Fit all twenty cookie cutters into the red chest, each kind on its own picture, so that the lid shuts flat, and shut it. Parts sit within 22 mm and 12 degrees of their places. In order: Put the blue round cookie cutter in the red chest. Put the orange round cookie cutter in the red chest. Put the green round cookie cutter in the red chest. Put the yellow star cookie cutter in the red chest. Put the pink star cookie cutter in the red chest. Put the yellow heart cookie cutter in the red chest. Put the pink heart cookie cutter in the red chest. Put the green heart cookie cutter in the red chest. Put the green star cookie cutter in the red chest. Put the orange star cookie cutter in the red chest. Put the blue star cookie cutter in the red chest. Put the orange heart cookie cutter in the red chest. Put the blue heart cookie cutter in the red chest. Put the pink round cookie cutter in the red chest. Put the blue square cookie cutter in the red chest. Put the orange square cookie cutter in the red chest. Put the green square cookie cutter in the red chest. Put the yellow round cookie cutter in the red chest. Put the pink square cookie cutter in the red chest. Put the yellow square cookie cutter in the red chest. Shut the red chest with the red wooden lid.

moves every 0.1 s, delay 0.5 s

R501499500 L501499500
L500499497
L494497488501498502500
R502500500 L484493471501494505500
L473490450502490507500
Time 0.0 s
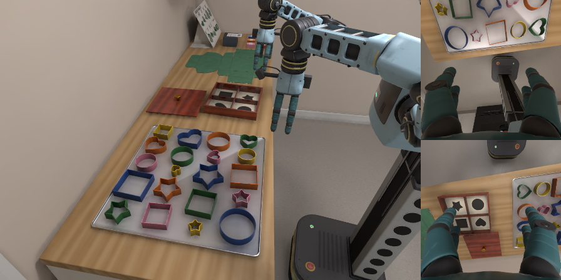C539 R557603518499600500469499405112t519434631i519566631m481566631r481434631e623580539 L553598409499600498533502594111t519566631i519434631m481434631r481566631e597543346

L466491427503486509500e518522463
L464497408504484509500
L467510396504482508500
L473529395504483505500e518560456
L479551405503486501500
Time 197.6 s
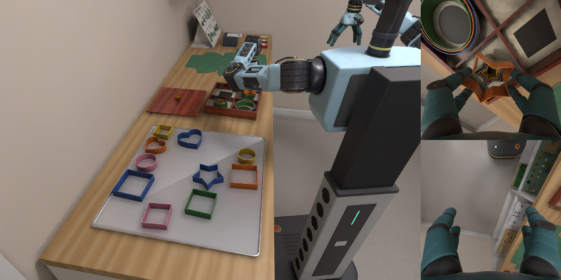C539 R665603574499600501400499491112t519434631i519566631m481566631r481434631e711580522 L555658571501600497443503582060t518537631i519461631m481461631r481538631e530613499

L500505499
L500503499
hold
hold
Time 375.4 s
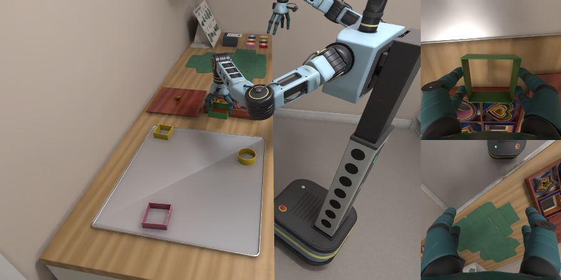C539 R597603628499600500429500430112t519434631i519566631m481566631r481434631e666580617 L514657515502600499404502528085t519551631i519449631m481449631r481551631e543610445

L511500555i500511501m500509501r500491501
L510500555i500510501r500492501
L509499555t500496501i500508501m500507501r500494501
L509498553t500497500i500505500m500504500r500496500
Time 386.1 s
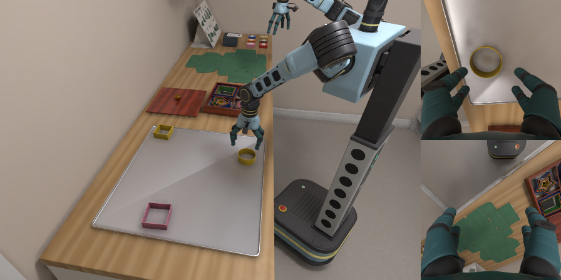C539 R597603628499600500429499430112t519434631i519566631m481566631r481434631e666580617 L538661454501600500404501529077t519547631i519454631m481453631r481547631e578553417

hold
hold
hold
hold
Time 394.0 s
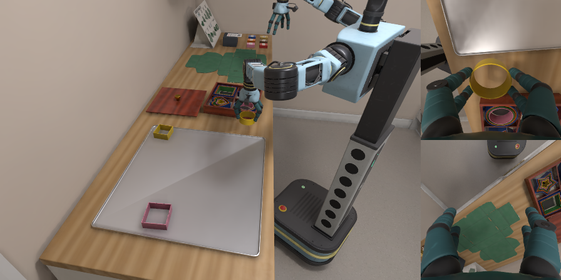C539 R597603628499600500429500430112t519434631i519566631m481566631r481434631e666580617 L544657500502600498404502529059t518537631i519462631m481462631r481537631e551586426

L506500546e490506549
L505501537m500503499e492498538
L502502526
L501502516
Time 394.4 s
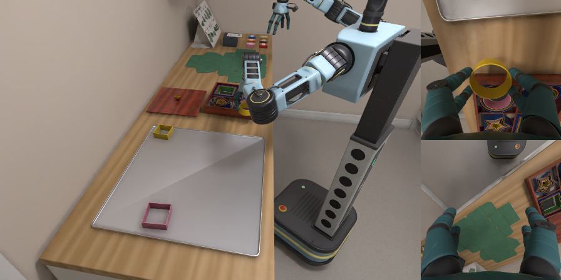C539 R597603628499600501429500430112t519434631i519566631m481566631r481434631e666580617 L546657519502600499404502528059t518537631i519462631m481462631r481537631e546614444

L500502507i500502500m500503500
L500502502
L501503501t500498500m500502500r500499500
L501505501
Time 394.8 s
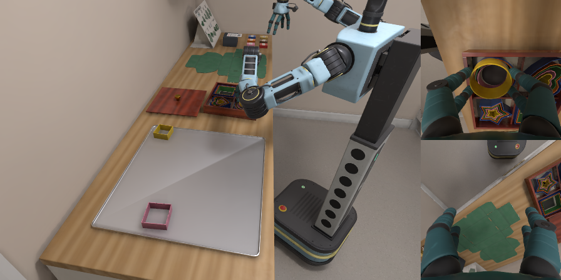C539 R597603628499600500429499430112t519434631i519566631m481566631r481434631e666580617 L548657536502600498404502528059t518537631i519462631m481462631r481537631e542619461

L501507500
L501507500m500503500
L501505499i500503500r500498500
L501503499
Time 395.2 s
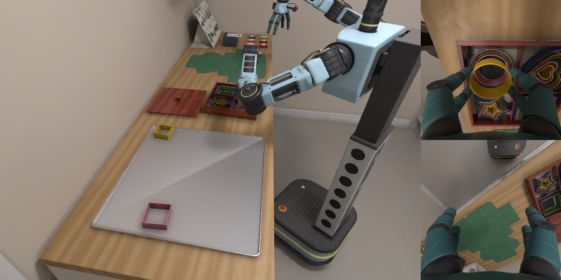C539 R597603628499600500429499430112t519434631i519566631m481566631r481434631e666580617 L547658540501600499404502528059t518537631i519462631m481461631r481537631e542619465

hold
hold
hold
hold
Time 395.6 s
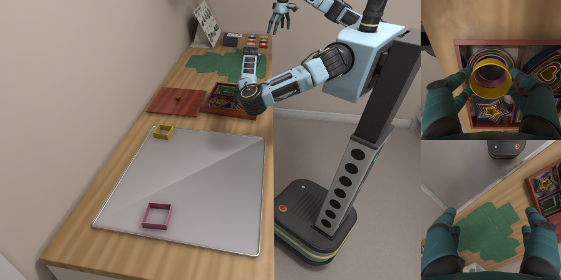C539 R597603628499600500429499430112t519434631i519566631m481566631r481434631e666580617 L547661540501600499404502529059t518537631i519462631m481461631r481537631e542619465

hold
L500500499
hold
hold
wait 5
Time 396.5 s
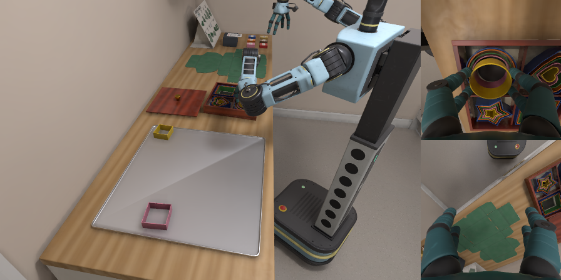C539 R597603628499600500429499430112t519434631i519566631m481566631r481434631e666580617 L547662540501600499404502529059t518537631i519462631m481461631r481537631e542620465

hold
L501500499
L501502500
L501505500
L500507500
L500508499
L501509499
L501508499
L501506499
hold
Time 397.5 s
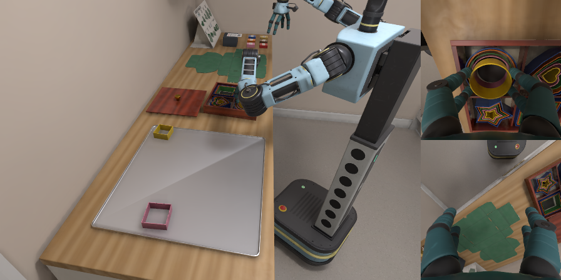C539 R597603628499600500429499430112t519434631i519566631m481566631r481434631e666580617 L547663540501600499404502529059t518537631i519462631m481461631r481537631e543620465

hold
hold
hold
hold
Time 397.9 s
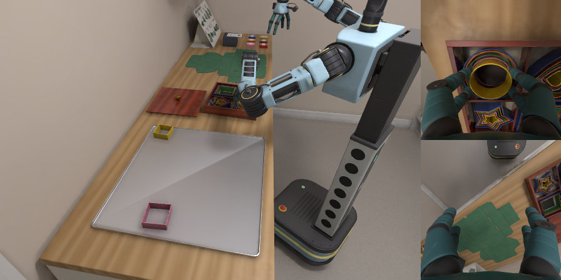C539 R597603628499600500429499430112t519434631i519566631m481566631r481434631e666580617 L547666540501600499404502529059t518537631i519462631m481461631r481537631e543621465

L501500500
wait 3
Li500501500m500502500r500499500
Lt500499500i500501500m500501500r500499500
Lt500502500i500498500m500498500r500502500
Lt500504500i500496500m500496500r500505500
Lt500505500i500495500m500495500r500505500
Lt500504500m500497500r500504500
hold
hold
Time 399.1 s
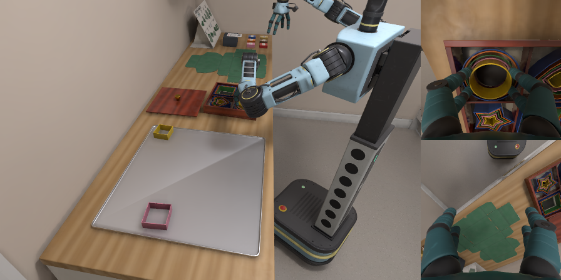C539 R597603628499600500429499430112t519434631i519566631m481566631r481434631e666580617 L547667540501600499404502529059t518537631i519462631m481461631r481537631e543621465

hold
hold
hold
hold
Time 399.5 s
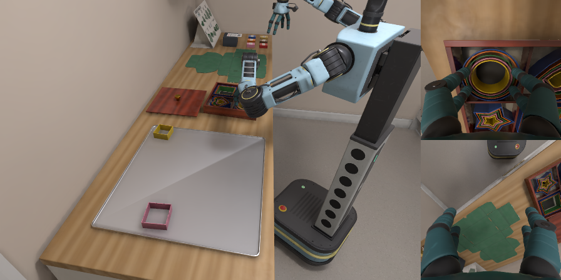C539 R597603628499600500429499430112t519434631i519566631m481566631r481434631e666580617 L547667540501600499404502529069t518543631i519457631m481457631r481542631e543621465

L501495499
L501491499
L501485499
L501482500t500506500i500494500m500494500r500507500
L501483500t500511500i500490500m500490500r500511500
L501486500
Lm500494500
L501496499
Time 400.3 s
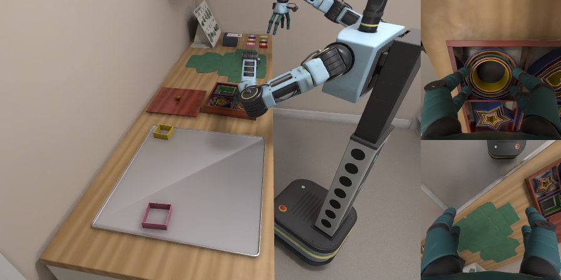C539 R597603628499600500429499430112t519434631i519566631m481566631r481434631e666580617 L547665540501600499404502529070t518543631i519457631m481457631r481543631e543621465

hold
hold
hold
B498503496
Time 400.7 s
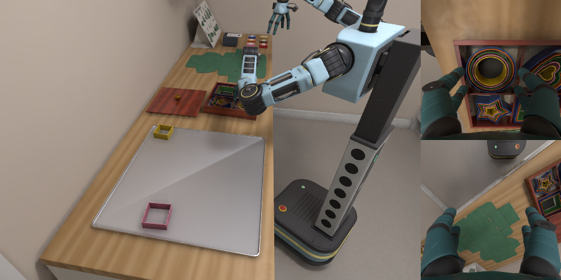C539 R597603628499600500429499430112t519434631i519566631m481566631r481434631e666580617 L547660540501600499404501529088t518553632i519448631m481448631r481552632e542619465

B494512484
B488524468
B482535453
L499499495 B478544442
B476550435
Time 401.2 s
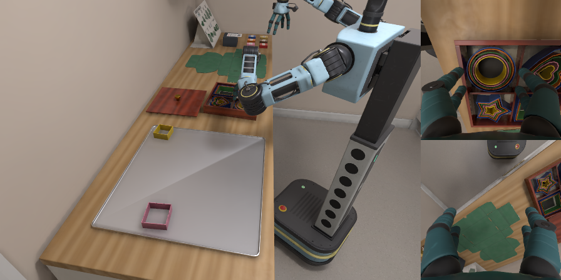C539 R597603628499600500429499430112t519434631i519566631m481566631r481434631e666580617 L547659540501600499404502529090t518554631i519447631m481447631r481553632e542619465

B475551433
B477548436
B480542444
B484532456
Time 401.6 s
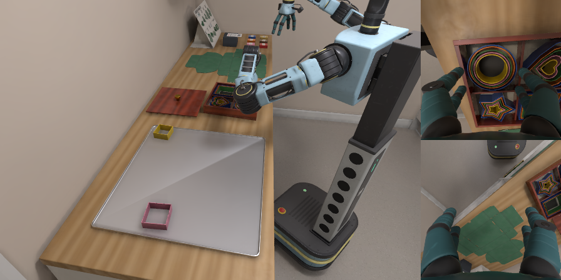C539 R606603624499600500423499436112t519434631i519566631m481566631r481434631e673580606 L548659541501600498407502537090t518554631i519447631m481447631r481553632e536619466

B489521472
B495509488
hold
hold
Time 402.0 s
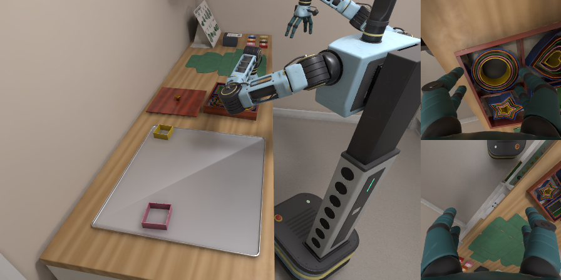C539 R621602608499600501412499452112t519434631i519566631m481566631r481434631e684580579 L549659538501600499416502554090t518554631i519447631m481447631r481553632e523619469

hold
hold
hold
hold
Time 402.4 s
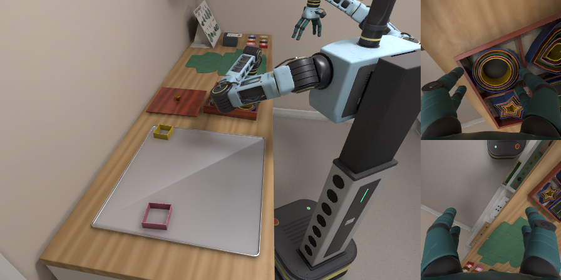C539 R628603600499600501408500461112t519434631i519566631m481566631r481434631e688580565 L549659538501600499422502562090t518554631i519447631m481447631r481553632e517619471

hold
hold
L499499499
L497499497
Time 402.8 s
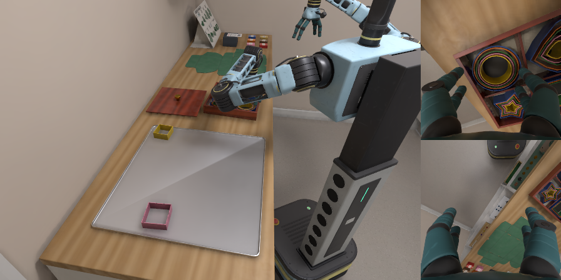C539 R628603601499600501408499461112t519434631i519566631m481566631r481434631e688580565 L550659538501600498422502562090t518554631i519447631m481447631r481553632e517619471

L492499492500499500500
L486499487500498500500
L476499480500497500500
L467500474500497500500
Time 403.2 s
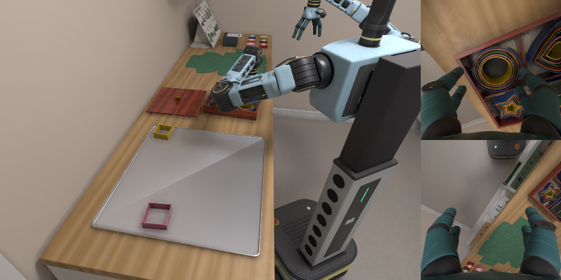C539 R628603601499600501408499461112t519434631i519566631m481566631r481434631e688580565 L550659538501600498422502562090t518554631i519447631m481447631r481553632e517619471

L460500467500496500500
L456500462500495500500
L454500459500495500500
L453500458499495500500
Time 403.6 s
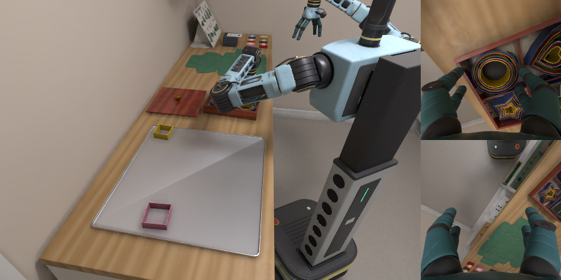C539 R628603601499600501408499461112t519434631i519566631m481566631r481434631e688580565 L547659536501600499421502561090t518554631i519447631m481447631r481553632e516618468

L455499457499495501500
L457499456500495501500
L460499455500495501500
L461499454500495500500
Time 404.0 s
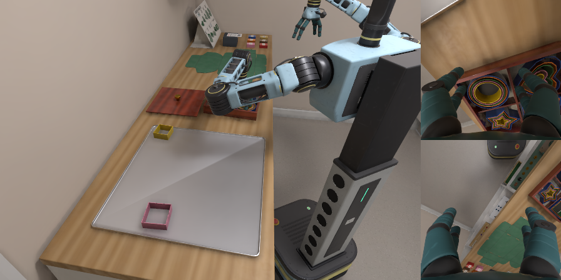C539 R628603601499600501408499461112t519434631i519566631m481566631r481434631e688580565 L534659526501600499418501558090t518554631i519447631m481447631r481553632e511611453

L462498454500495500500
L463498454500495500500
L464498453499495500500
L464499452499494501500e516472482
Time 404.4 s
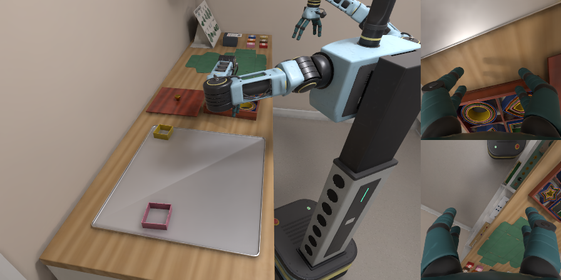C539 R628603601499600501408499461112t519434631i519566631m481566631r481434631e688580565 L518659512501600499415502553090t518554631i519447631m481447631r481553632e510596436

L465499452500494501500
L466499451500495501500
L469499450500495500500
L472498449499495500500
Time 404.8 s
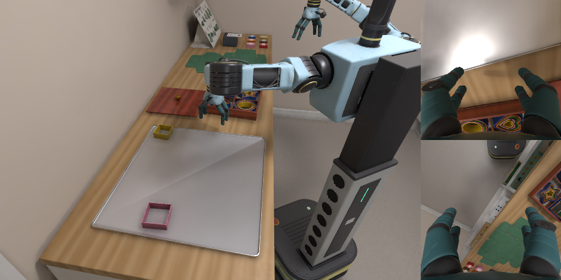C539 R628603601499600501408499461112t519434631i519566631m481566631r481434631e688580565 L505659496501600499412502548090t518554631i519447631m481447631r481553632e514577425

L474498447499495500500
L475498446499495501500
L475498443499495501500
L475498443500495501500
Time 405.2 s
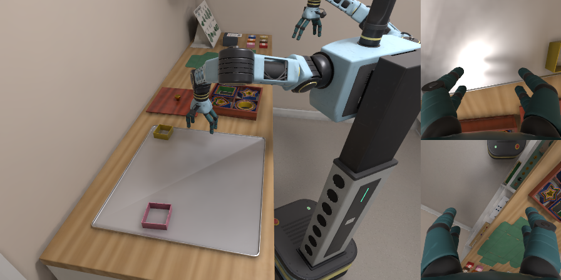C539 R628603601499600501408499461112t519434631i519566631m481566631r481434631e688580565 L492659480501600500409501542090t518554631i519447631m481447631r481553632e520567419

L476497443500494500500
L477497444500494500500e507504489
L479497444499495500500
L481498444499495501500
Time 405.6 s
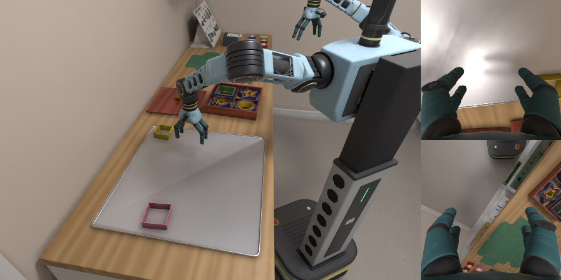C539 R628603601499600501408499461112t519434631i519566631m481566631r481434631e688580565 L482659462502600499407502536090t518554631i519447631m481447631r481553632e525562414

L483499443499495501500
L483499442499495501500
L485499441499495501500
L486499440499495500500
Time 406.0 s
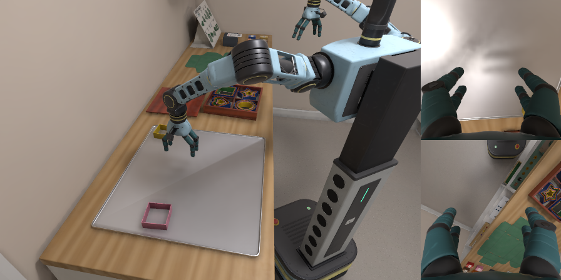C539 R628603601499600501408499461112t519434631i519566631m481566631r481434631e688580565 L474659443502600500405502530090t518554631i519447631m481447631r481553632e529562410

L487499439499495500500e499518493
L488499439500495501500
L490501441500495501500
L492503445499495501500
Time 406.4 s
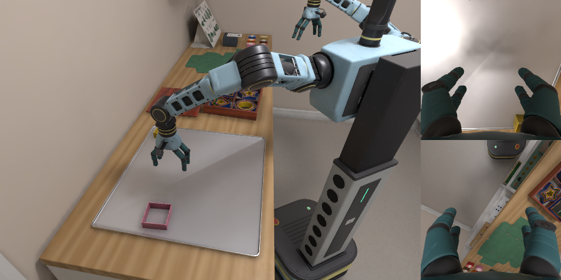C539 R628603601499600501408499461112t519434631i519566631m481566631r481434631e688580565 L467659423502600500403502524090t518554631i519447631m481447631r481553632e530564407

L494507453499496500500
L496511463499497500500
L497514476
L498515486499499501500
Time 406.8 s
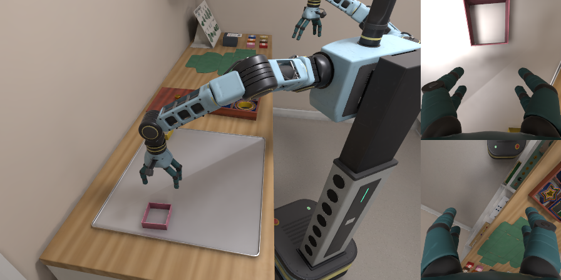C539 R628603601499600501408499461112t519434631i519566631m481566631r481434631e688580565 L462658402502600500402502518090t518554631i519447631m481447631r481553632e530570405

L500512493
L501508497
L502504499
hold
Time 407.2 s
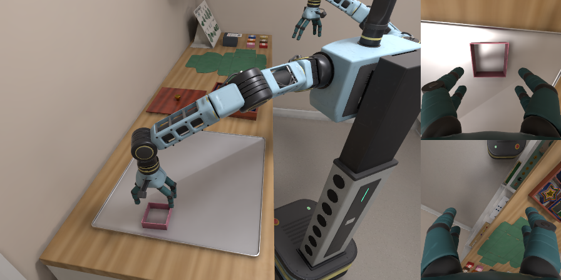C539 R628603601499600501408499461112t519434631i519566631m481566631r481434631e688580565 L459661385502600500401502513090t518554631i519447631m481447631r481553632e527578405

hold
hold
hold
hold
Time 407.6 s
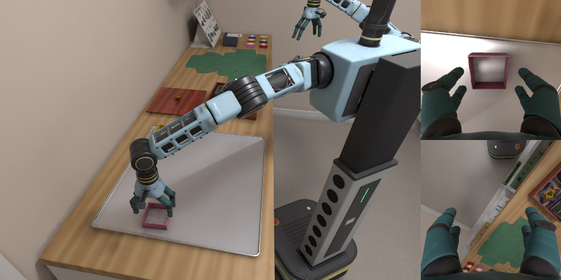C539 R628603601499600501408499461112t519434631i519566631m481566631r481434631e688580565 L458665382501600500401501513090t518554631i519447631m481447631r481553632e526583406

L502499500
hold
hold
hold
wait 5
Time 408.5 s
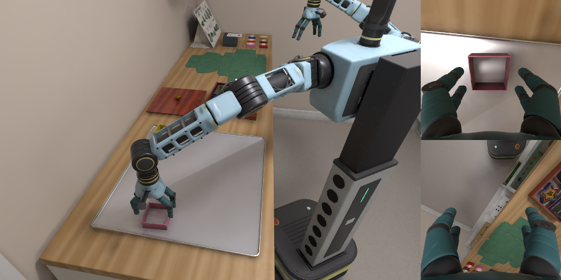C539 R628603601499600501408499461112t519434631i519566631m481566631r481434631e688580565 L459666382501600500401501513090t518554631i519447631m481447631r481553632e526583406

L503501499
L504503498500499500500
L504506498
L503509498
L502511499
L501511500
L501509500
L501506500
hold
